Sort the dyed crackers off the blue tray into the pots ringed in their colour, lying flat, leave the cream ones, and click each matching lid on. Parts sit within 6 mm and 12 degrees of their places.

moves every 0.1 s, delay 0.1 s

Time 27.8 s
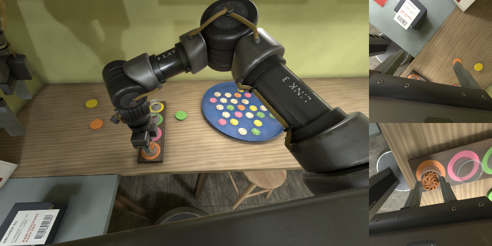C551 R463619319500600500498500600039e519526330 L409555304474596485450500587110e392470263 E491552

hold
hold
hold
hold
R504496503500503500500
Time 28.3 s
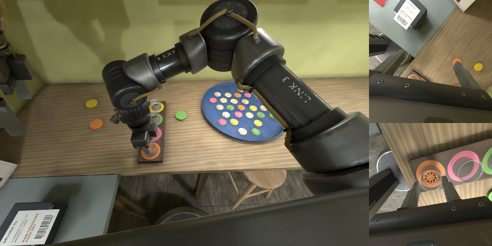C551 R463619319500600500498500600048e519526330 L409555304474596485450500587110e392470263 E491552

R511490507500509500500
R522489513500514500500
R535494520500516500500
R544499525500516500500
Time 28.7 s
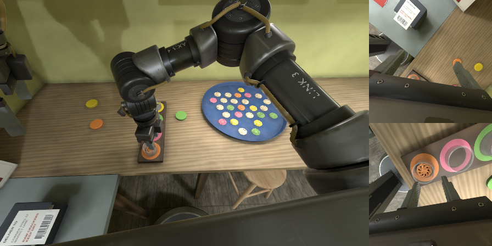C551 R470615323500600500513500599048e524525332 L409555304475596485450500587110e393470264 E491552

R548500528500515500500
R549500529500515500500e549496511
R549500529500516500500e546487505
R548500528500516500500e545488502
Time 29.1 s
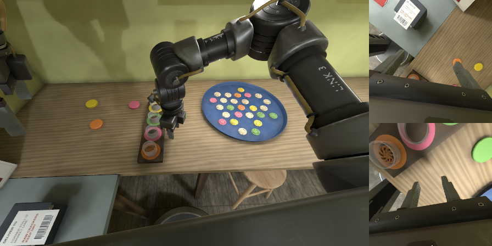C551 R487615333500600500532500595048e544524338 L409555304475596485450500587110e392470263 E491552

R548500528500515500500
R548500528499515500500
R548500529500515500500
R548500529500515499500
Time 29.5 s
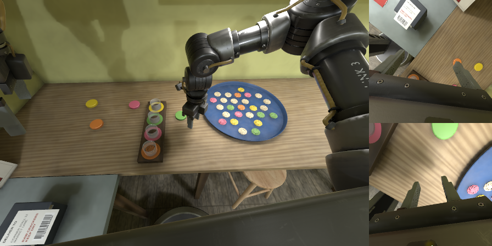C551 R510615347499600500555500583048e564522339 L409554304475596485450500587110e392470263 E491552

R548500528500515499500
R548499529500516500500
R548500528500516500500e535499492
R549500529500516500500
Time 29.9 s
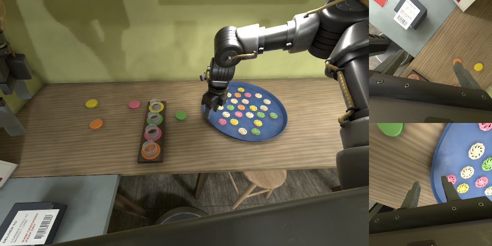C551 R530615359499600500573501569048e581523337 L409555304475596485450500587110e393470263 E491552

R549500529500515500500
R548500528500515499500
R548502528501515499500
R548505529501516500500
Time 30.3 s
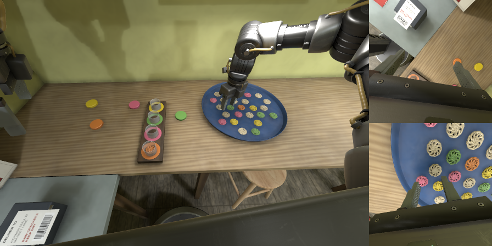C551 R551615371500600500586500551048e593524334 L409555304474596485450500587110e392470263 E491552

R547509528500516500500
R542515525500515499500
R534521520501515499500
R522523514501515500500
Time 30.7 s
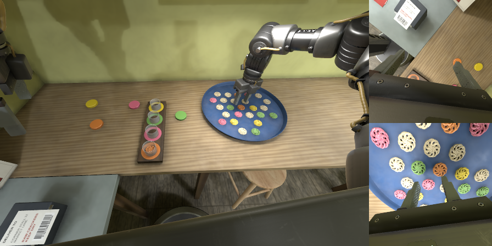C551 R569620382500600500595500530048e599529333 L409554304474596485450500587110e392470263 E491552

R511520507500516500500
R503513502500512500500
R500506500501506499500
hold
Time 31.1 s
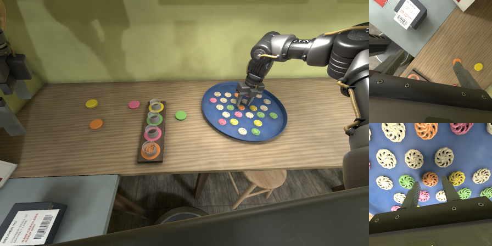C551 R574627385499600500599501511048e599536334 L409555304474595485450500587110e392470263 E491552

hold
hold
R499504501
R499509500
R499510500
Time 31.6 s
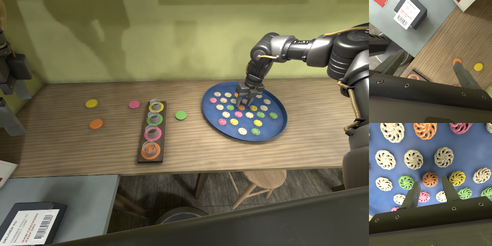C551 R574628385500600500599500510048e599536334 L409555304474596485450500587110e392470263 E491552

R499509500
hold
R500502499
hold
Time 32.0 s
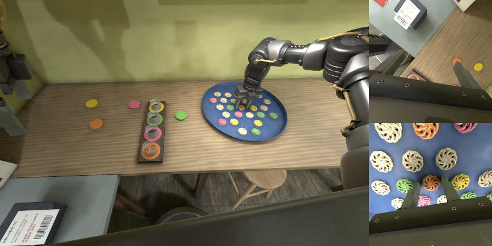C551 R573632385500600500599500510048e599538334 L409555304474595485450500587110e392470263 E491552

hold
R500499500500500501488
hold
R500500500500500500500
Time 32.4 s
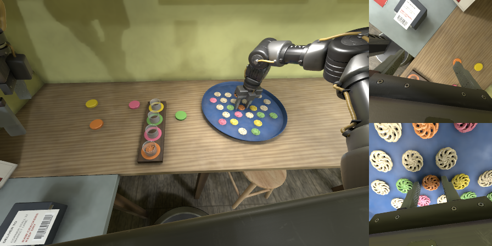C551 R574632385500600500599500510047e599538334 L409555304474596485450500587110e392470263 E491552

hold
R500498500
R499490499
R496479498
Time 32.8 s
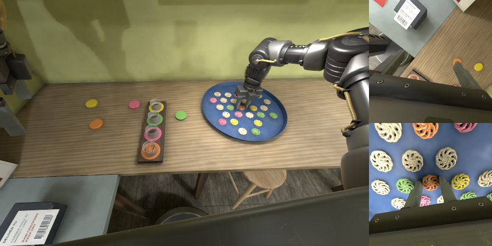C551 R574632385500600500599500510039e599538334 L409555304474596485450500587110e392470263 E491552

R487470492
R476466486
R467472480
R460481476e489479500
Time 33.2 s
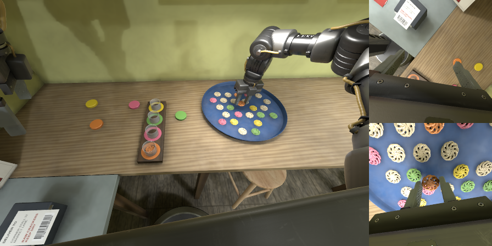C551 R568621382500600501599500510039e600532333 L409555304474595485450500587110e392470263 E491552

R456490473e484483503
R454495473e482491505
R454499473e480498507
R454500472
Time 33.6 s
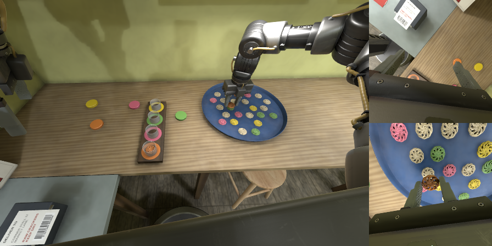C551 R553615373500600501599500510039e594526334 L409555304474595485450500587110e392470264 E491552

R455500473
R455500473
R454499473e467493506
R454499473e462487504
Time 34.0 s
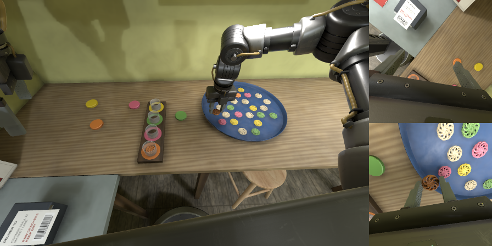C551 R531615360500600501599500510039e584525337 L409555304474595485450500587110e392470263 E491552

R454499473e461492504
R455500472e462498504
R455500472e459499502
R454500473
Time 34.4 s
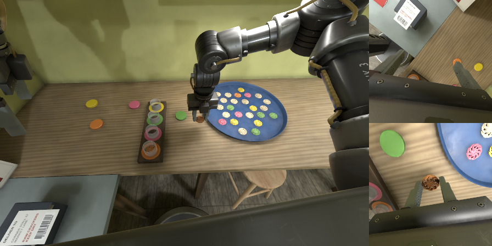C551 R512615349500600501599500510039e568522339 L409555304474595485450500587110e393470264 E491552

R454500473
R455500473
R455500472
R455499473
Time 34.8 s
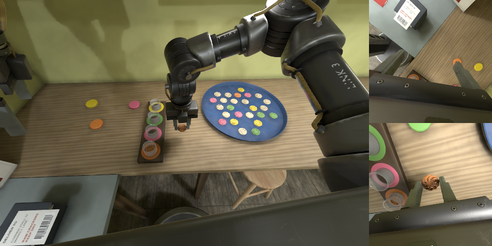C551 R493615337500600500599500510039e549523338 L409555304474595485450500587110e393470263 E491552

R454499473
R456500474
R460502476e461501486
R467504480
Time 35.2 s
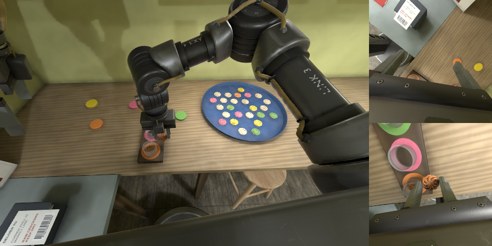C551 R474615326500600500599500510039e530524334 L409555304474595485450500587110e393470263 E491552

R478506487
R488508492
R495506497
hold
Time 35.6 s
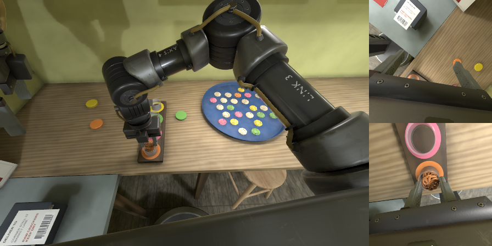C551 R463617320500600500599500510039e519526330 L409555304474596485450500587110e393470264 E491552

hold
hold
R500500500500500500509
hold
hold
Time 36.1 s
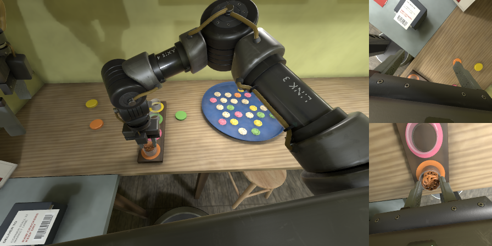C551 R463618320500600500599500510039e519526330 L409555304474596485450500587110e393470263 E491552

hold
R504496503500498500500
R509490507501495500500
R518489515502494501500
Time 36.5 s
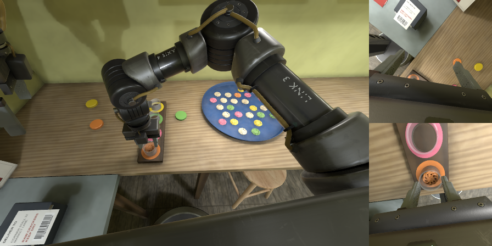C551 R463618320500600500599500512048e519526330 L409555304475596485450500587110e393470263 E491552

R529494523502493501500
R537498530501493500500
R541500533501493500500
R542500534501493500500
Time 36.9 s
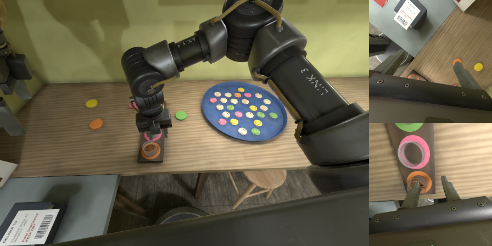C551 R474615329499600503598500521048e531522334 L409555304475596485450500587110e392470263 E491552

R541500533502493500500
R541500534502493500500e540493505
R541500534502493501500
R541500533502493501500
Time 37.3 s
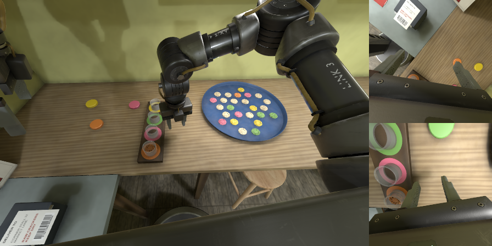C551 R492615343498600505595500531048e549521338 L409555304475596485450500587110e392470263 E491552

R541500533502493500500
R542500534502493500500
R541499534501493501500
R541500534501493501500
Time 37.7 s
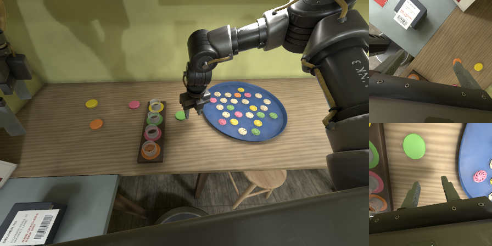C551 R509615357497600507591500541048e565520338 L409555304474596485450500587110e392470263 E491552

R541500534502493500500
R540500533502493500500
R541500534502493501500e525499495
R541500533502493501500
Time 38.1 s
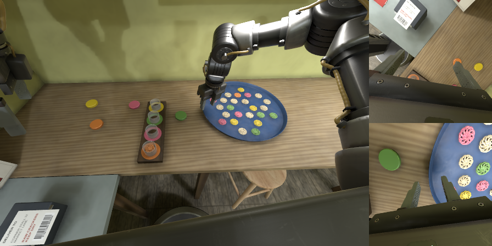C551 R526615372495600508586500551048e579521337 L409555304474596485450500587110e392470263 E491552

R541499533502493501500
R541500534502492501500e519512498
R541500534502493501500
R541501534502493501500e511513500
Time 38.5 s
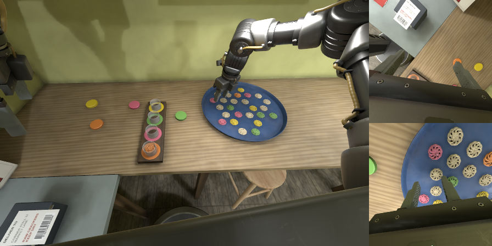C551 R544615386492599510580501560048e587523336 L409555304474596485450500587110e392470264 E491552

R541502534502493501500e505514502
R541505533502493501500e501518504
R540510532502493501500e493522507
R535516529502493500500e486527509
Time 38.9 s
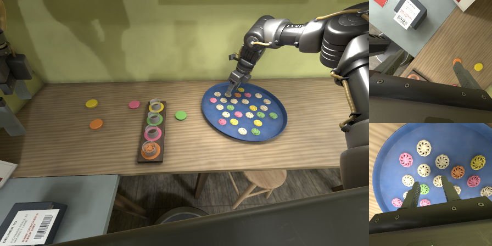C551 R561616400489599511574501568048e590529336 L409555304474596485450500587110e392470263 E491552

R528522523502493500500e483529508
R517523515501494501500e485526507
R509520508e489520504
R503512503e496510502
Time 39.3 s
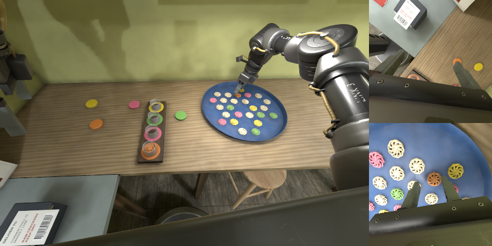C551 R573624410487599511567501575048e584541339 L409555304474595485450500587110e392470263 E491552

Re500504501
hold
hold
hold
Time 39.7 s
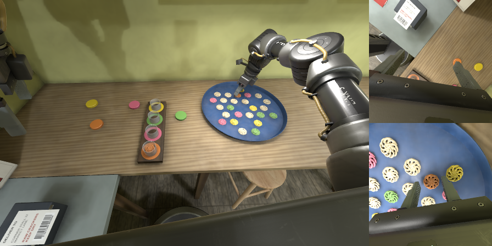C551 R574627411486598511566501575048e582544340 L409555304474595485450500587110e392470263 E491552

R500505500
R500509500
R501511500
R501509500
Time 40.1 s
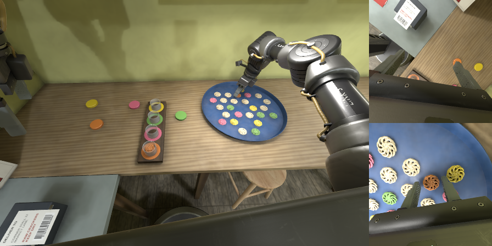C551 R574629411487598511566501575048e582545340 L409555304474596485450500587110e392470263 E491552

R500506499
hold
hold
hold
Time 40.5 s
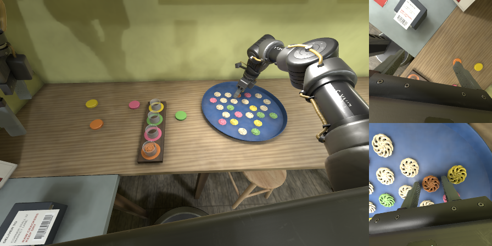C551 R574632410486598511566501575048e582547340 L409555304474596485450500587110e392470263 E491552

R500499500500500500489
hold
R500500500
hold
R499494499
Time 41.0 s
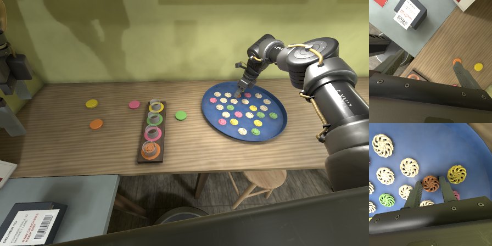C551 R574632410486598511566501575039e582547340 L409555304474595485450500587110e392470263 E491552

R498484498
R492473494
R483466486
R474468478
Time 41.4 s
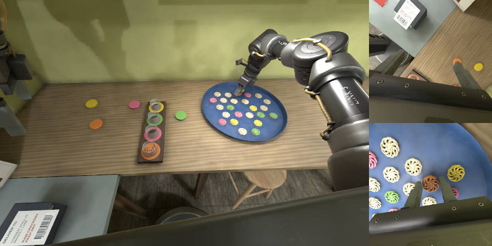C551 R573626409486598511566501575039e585542339 L409555304474595485450500587110e392470263 E491552

R466477471
R460487468500500500500
R458494466
R458498466
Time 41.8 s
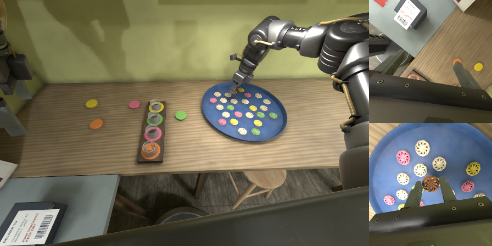C551 R559616399487598512566500575039e593532336 L409555304474595485450500587110e392470264 E491552

R458499466
R457500465
R457500465
R457500465
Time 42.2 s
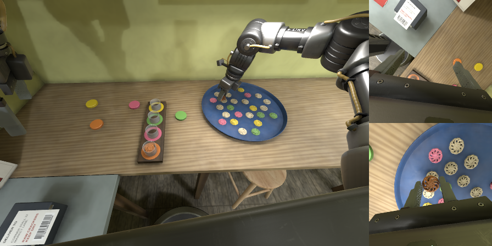C551 R541615384487598512566499575039e594531335 L409555304474595485450500587110e392470263 E491552

R457500465
R458500465e477496506
R458500466
R458500466
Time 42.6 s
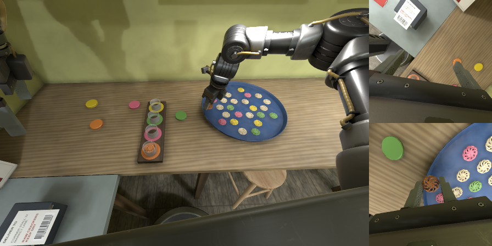C551 R524615369487598512566500575039e586531337 L409555304474595485450500587110e392470263 E491552

R458500466
R458500466
R458500466
R458500466
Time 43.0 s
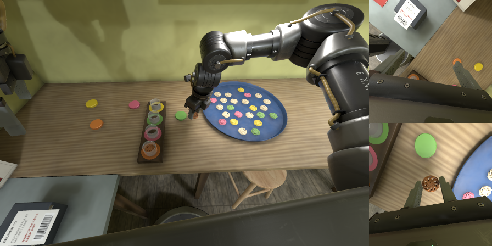C551 R506615355487598512566500575039e572530340 L409555304474595485450500587110e392470263 E491552

R457500466e455495500
R458500466e451485495
R458500465e450486492
R458499465e452493491
